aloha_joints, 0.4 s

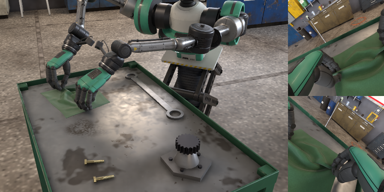R joints -26 133 32 98 71 -39 83, 684 -296 854, 19 9 -98, 93 -34 15, 0, tips 15 42 121, 21 54 124, 4 54 123, -12 50 120, -28 54 109. L joints 108 -10 -81 29 77 -50 19, 753 -133 856, 6 -18 -98, -90 41 -13, 7, tips 16 -34 124, 21 -55 126, 4 -57 125, -12 -57 122, -28 -54 109. Torso joints 110. Camera 1445 424 1357, -79 -38 -48, -43 90 -1
[1.890, -0.180, -1.417, 0.503, 1.344, -0.865, 0.325, 0.07, 0.016, -0.034, 0.124, 0.021, -0.055, 0.126, 0.004, -0.057, 0.125, -0.012, -0.057, 0.122, -0.028, -0.054, 0.109, -0.462, 2.329, 0.556, 1.703, 1.237, -0.679, 1.446, 0.00, 0.015, 0.042, 0.121, 0.021, 0.054, 0.124, 0.004, 0.054, 0.123, -0.012, 0.050, 0.120, -0.028, 0.054, 0.109, 0.110]

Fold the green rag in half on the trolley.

[1.875, -0.157, -1.446, 0.546, 1.333, -0.817, 0.359, 0.00, 0.015, -0.040, 0.124, 0.021, -0.046, 0.124, 0.004, -0.049, 0.125, -0.012, -0.049, 0.122, -0.027, -0.049, 0.109, -0.484, 2.319, 0.562, 1.714, 1.138, -0.673, 1.515, 0.00, 0.018, 0.060, 0.114, 0.020, 0.041, 0.120, 0.005, 0.048, 0.122, -0.013, 0.049, 0.122, -0.028, 0.052, 0.109, 0.110]
